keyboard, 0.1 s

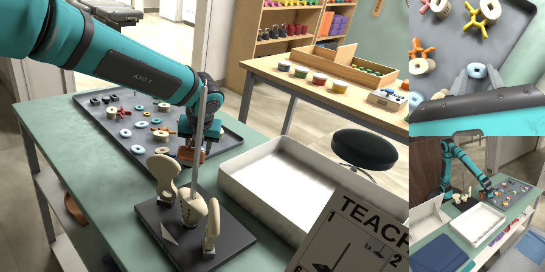R 33 486 733, 4 92 38, 99 0 -11, 45. Camera 1268, 5 52 85, 99 -10 0

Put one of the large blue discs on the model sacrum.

> a1 r13 s5 e1 x10
